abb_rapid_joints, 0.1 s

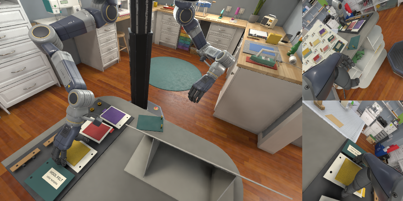R joints 51 73 -111 70 38 -57 88, 583 -380 32, 0 0 -100, 73 -68 0, 96, tips 15 -12 123, 21 106 124, 4 106 125, -13 107 122, -29 104 102. L joints 80 44 -82 102 76 -82 -54, 404 230 105, 0 0 -100, -37 93 0, 41, tips 15 -19 124, 21 -75 125, 4 -74 125, -12 -75 121, -28 -76 109. Torso joints 568. Base. Camera 901 -167 597, -70 20 -69, 21 97 7
T_ROB_R: MoveAbsJ [51.1,73.0,-110.9,70.4,38.4,-56.8,88.3], vmax, fine, tool0;
T_ROB_R: g_MoveTo 96.0;
T_ROB_R: Set_thumb [15.0,-12.1,123.0];
T_ROB_R: Set_index [20.9,105.8,124.1];
T_ROB_R: Set_middle [3.7,106.4,125.3];
T_ROB_R: Set_ring [-12.7,107.2,121.9];
T_ROB_R: Set_little [-28.5,104.3,102.3];
T_ROB_L: MoveAbsJ [80.4,44.3,-82.4,101.9,75.6,-81.7,-54.3], vmax, fine, tool0;
T_ROB_L: g_MoveTo 40.6;
T_ROB_L: Set_thumb [15.4,-18.9,124.3];
T_ROB_L: Set_index [20.8,-74.6,125.2];
T_ROB_L: Set_middle [3.8,-74.4,125.0];
T_ROB_L: Set_ring [-12.3,-74.7,121.2];
T_ROB_L: Set_little [-27.9,-76.4,108.9];
Set_torso [568.3];
Set_base [0.0,0.0,0.0];

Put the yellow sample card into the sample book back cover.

T_ROB_R: MoveAbsJ [50.8,72.8,-111.2,69.3,38.5,-56.0,88.2], vmax, fine, tool0;
T_ROB_R: Set_thumb [15.0,-12.1,123.2];
T_ROB_R: Set_index [20.8,106.0,124.5];
T_ROB_R: Set_middle [3.6,106.2,124.9];
T_ROB_R: Set_ring [-12.7,107.2,122.0];
T_ROB_R: Set_little [-27.9,104.1,102.8];
T_ROB_L: MoveAbsJ [80.5,44.2,-82.5,101.8,75.5,-81.6,-54.4], vmax, fine, tool0;
T_ROB_L: g_MoveTo 40.1;
T_ROB_L: Set_thumb [15.5,-19.0,124.3];
T_ROB_L: Set_index [20.8,-74.5,124.9];
T_ROB_L: Set_middle [3.8,-74.3,124.9];
T_ROB_L: Set_little [-28.3,-75.9,109.4];
Set_base [0.1,0.0,0.0];
